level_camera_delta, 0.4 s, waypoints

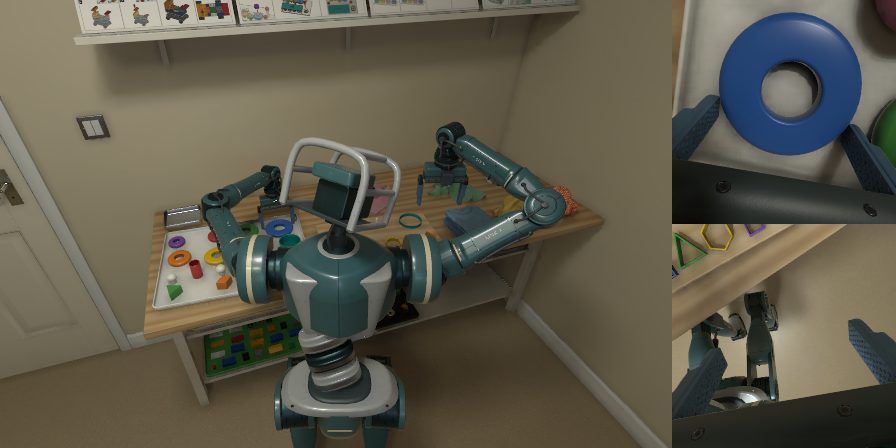R 304 620 970, 0 100 0, 100 0 -1, 110. L -244 891 1238, 5 98 -17, -96 0 -30, 110. Base. Camera 909, -1 59 81, 100 1 0

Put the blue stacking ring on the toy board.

R500500499500500500500 L500498500500500500494 B500500501
